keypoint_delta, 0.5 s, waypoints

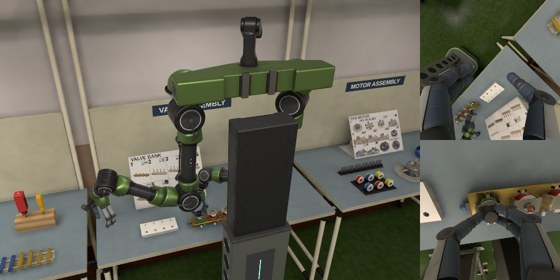R -66 1219 1430, 9 100 2, 95 -9 29, 18, tips 0 -18 144, 12 16 146, -12 16 146. L -446 974 1099, 0 100 0, -79 0 61, 60, tips 0 39 145, 12 -38 146, -12 -38 147. Base. Camera 2111, 0 48 88, 100 0 0

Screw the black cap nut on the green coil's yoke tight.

R502500504511498508485501481t500524488i500482492m500483493 L501500500496499503503499497i500501500m500500500 B500500500
